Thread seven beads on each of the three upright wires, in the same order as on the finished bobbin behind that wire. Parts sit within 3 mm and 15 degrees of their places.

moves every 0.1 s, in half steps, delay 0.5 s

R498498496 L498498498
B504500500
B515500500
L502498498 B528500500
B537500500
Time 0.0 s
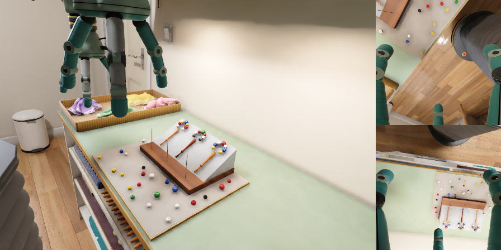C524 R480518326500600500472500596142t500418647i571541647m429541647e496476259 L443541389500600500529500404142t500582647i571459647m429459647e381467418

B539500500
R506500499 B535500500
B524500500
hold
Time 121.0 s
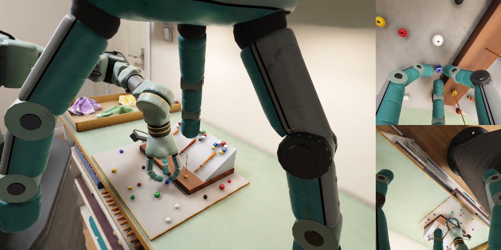C524 R503519276500600500422500562142t500418647i571541647m429541647e513479209 L494598382512599510492491599020t500517647i515491646m485491647e443532430

L502510500
L500506500
hold
hold
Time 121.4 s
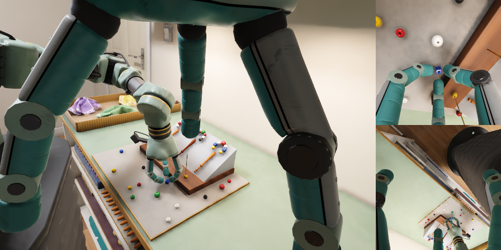C524 R503519276500600500422500562142t500418647i571541647m429541647e513479209 L495600382512599510492491599020t500517647i515491646m485491647e443533430

Lt500495500i497501501m504502500
Li497502501
Lt500495500i497502501m505503500
Lt500499500i498501500m502501500
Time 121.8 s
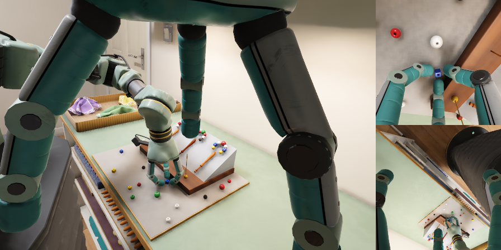C524 R503519276500600500422500562142t500418647i571541647m429541647e513479209 L495603382512599510492491599020t500517647i515491646m485491647e443534430

Lt500496499i496502498m505503498
Lt500496498
Li496503498
Li496503498
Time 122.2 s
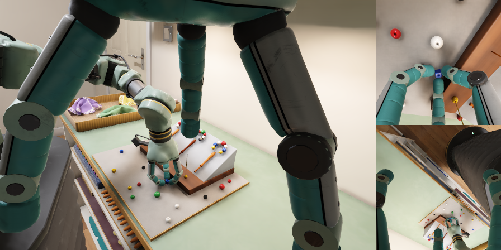C524 R503519276500600500422500562142t500418647i571541647m429541647e513479209 L495603382512599510492491599013t500513647i513492647m487493647e443534430

hold
Lm505502498
Li496502498
hold
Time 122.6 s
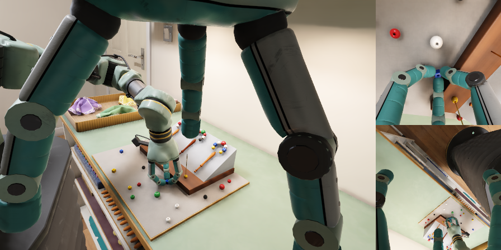C524 R503519276500600500422500562142t500418647i571541647m429541647e513479209 L495603382512599510492491599009t500511646i512493646m489494647e443534430

hold
L498496498
L498494498
L498486498
L496480497
L496472497
L493466495
L495460495
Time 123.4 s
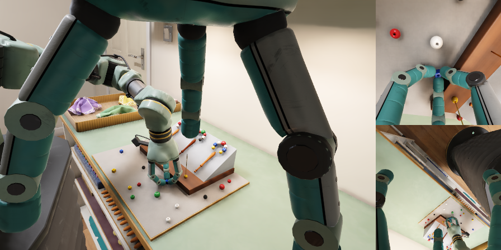C524 R503519276500600500422500562142t500418647i571541647m429541647e513479209 L495603382512599510492491599009t500511646i512493646m489494647e443534430

L493458495
L493456495500508500500
L495456495500518500500
L493458495500530500500
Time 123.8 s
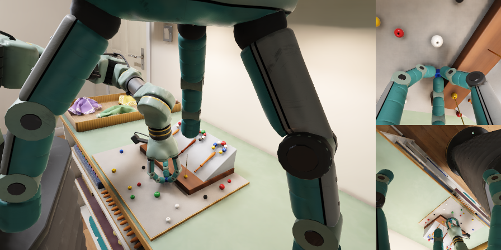C524 R503519276500600500422500562142t500418647i571541647m429541647e513479209 L495599382512599510492491599009t500511646i512493646m489494647e443532430

L491458495500540500500
L492458497500548500500
L492458499500550500500
L494458497500552500500
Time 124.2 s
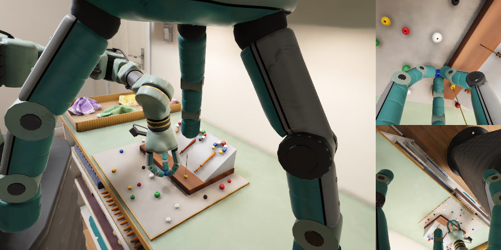C524 R503519276500600500422500562142t500418647i571541647m429541647e513479209 L494593381512599509494491599009t500511646i512493646m489494647e443530431

L494460497500552500500
L494460497500552500500
L494458497500552500500e489468505
L498456496500552500500
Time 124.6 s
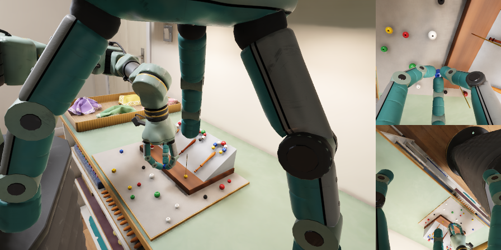C524 R503519276500600500422500562142t500418647i571541647m429541647e513479209 L493587381514599506516491598009t500511646i512493646m489494647e442525432

L502456498500550500500
L512460500500550500500
L521466503500552500500
L527474505500552500500
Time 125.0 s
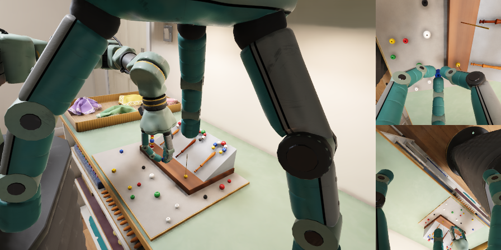C524 R503519276500600500422500562142t500418647i571541647m429541647e513479209 L492580380515599502547491588009t500511646i512493646m489494647e439520433

L533482504500552500500
L537490505500552500500
L539494507500552500500
L537498509500552500500
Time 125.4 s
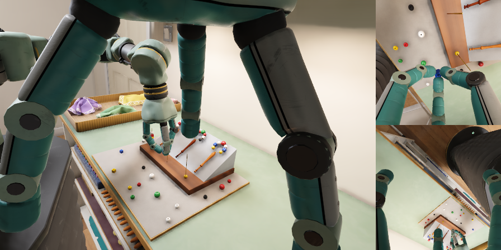C524 R503519276500600500422500562142t500418647i571541647m429541647e512479209 L493574380515599498567491574009t500511646i512493646m489494647e438516434

L536498512500552498500
L532496510500550498500
L529496508500550498500
L527498505500552498500
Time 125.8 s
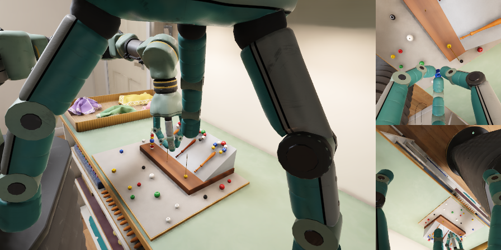C524 R503519276500600500422500562142t500418647i571541647m429541647e513479209 L500572381513599493587492548009t500511646i512493646m489494647e440513433

L523504503500552500500
L516508502500550500500
L510510501500548500500t500498499i495502498m505501497
L504510501500540498500
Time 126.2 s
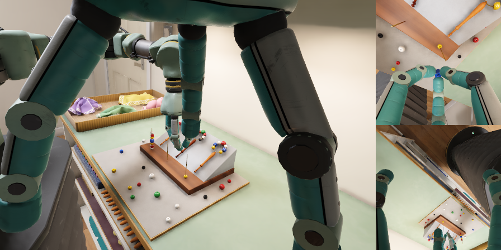C524 R503519276500600500422500562142t500418647i571541647m429541647e513479209 L505572383511599489596492525009t500511646i512493646m489494647e442513432

L500510502500530500500
L498508500502518500500
hold
hold
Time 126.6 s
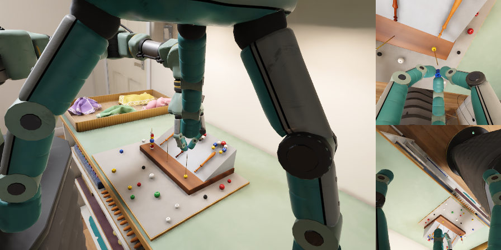C524 R503519276500600500422500562142t500418647i571541647m429541647e512479209 L509573383507599486599492493009t500511646i512493646m489494647e445512430

hold
hold
L500498500
hold
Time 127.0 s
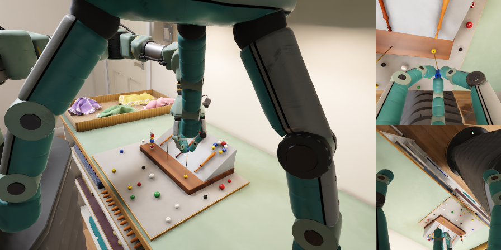C524 R503519276500600500422500562142t500418647i571541647m429541647e512479209 L509575384506599486598492480009t500512646i512493646m490494646e446512430

L502498500
L502500498m504501499
L502502498
L500504498
L498506500
L498510500
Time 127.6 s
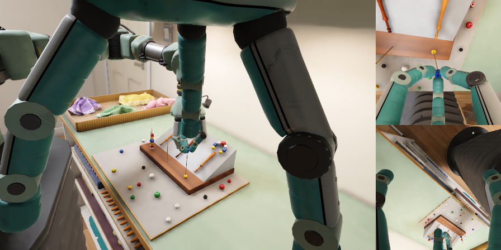C524 R503519276500600500422500562142t500418647i571541647m429541647e512479209 L509575384506599486598492480009t500512646i512493646m490494646e446512430

L498514500
L500516498
L500520498
L500524498e506508497
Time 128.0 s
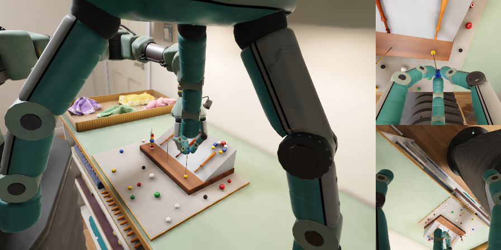C524 R503519276500600500422500562142t500418647i571541647m429541647e512479209 L510576384506599486598492480009t500512646i511493646m489493647e447513430

L498530498
L496534499
L496538499
L494540499
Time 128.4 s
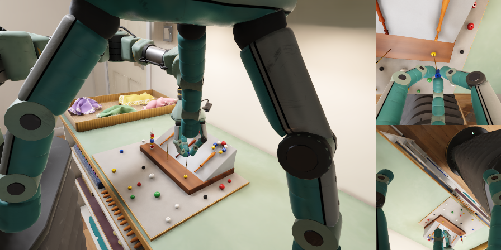C524 R503519276500600500422500562142t500418647i571541647m429541647e512479209 L510579384505599486598492480009t500512646i511493646m489493647e447514430

L494540499
L496538499
L498534498
L500530498
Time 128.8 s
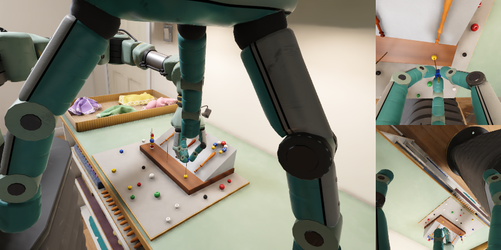C524 R503519276500600500422500562142t500418647i571541647m429541647e512479209 L510584384506599486598492480009t500512646i511493646m489493647e447516430

L500522498
L500514498
L500506498
hold
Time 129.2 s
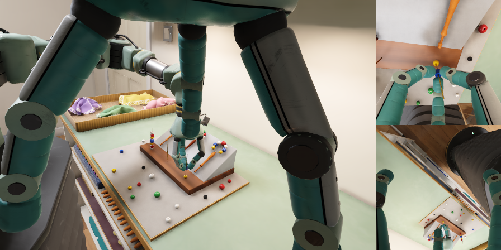C524 R503519276500600500422500562142t500418647i571541647m429541647e512479209 L509591384505599486598492480009t500512646i511493646m489494647e447519430

hold
hold
Li497502498m503501498
Lt500499500i499501500m501500500
